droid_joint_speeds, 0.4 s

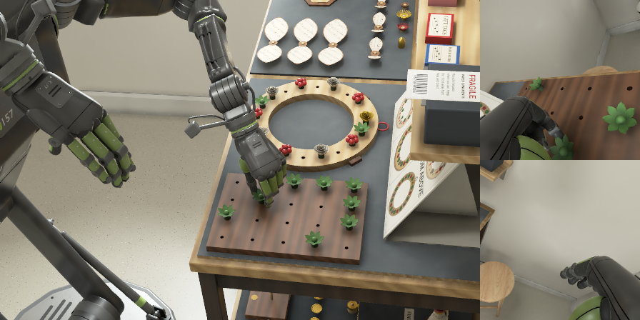R joints 106 45 -51 102 -101 115 -130, 446 -229 499, 0 0 -100, 100 0 0, 96, tips 15 -12 123, 21 106 124, 4 106 125, -13 107 122, -28 104 102. L joints 55 55 -79 107 45 -42 32, 482 179 43, 4 -3 -100, -85 52 -5, 19, tips 15 -23 125, 15 -70 126, 7 -44 74, -10 -40 66, -22 -39 60. Torso joints 452. Base. Camera 1036 -837 1217, -37 63 -68, 90 43 -9

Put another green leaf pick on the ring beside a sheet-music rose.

[0.00, 0.00, 0.00, 0.00, 0.00, 0.00, 0.00, 0.00, 0.000, 0.000, 0.000, 0.000, 0.000, 0.000, 0.000, 0.000, 0.000, 0.000, 0.000, 0.000, 0.000, 0.000, 0.000, 0.00, 0.00, 0.00, 0.00, 0.00, 0.00, 0.00, 0.94, 0.000, -0.013, -0.001, 0.001, 0.016, 0.001, 0.000, 0.000, 0.000, 0.000, 0.000, 0.000, 0.000, 0.000, 0.000, 0.000, 0.000, 0.000, 0.000]
